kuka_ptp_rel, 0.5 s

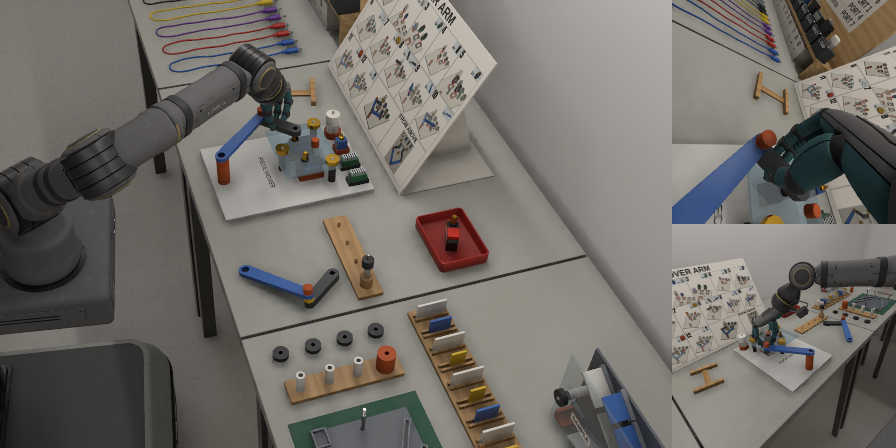R joints -128 -50 -87 97 -41 51 -15, 497 160 79, 0 0 -100, 56 83 0, 12, tips 12 25 104, 18 50 105, 4 50 105. Torso joints 345. Camera 353 -1159 1134, 14 69 -71, 99 -16 4

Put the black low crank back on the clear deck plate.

PTP_REL {A1 0.29, A2 -0.26, A3 -0.45, A4 0.93, A5 -0.33, A6 -0.92, A7 0.01}
GRIP(0.5)
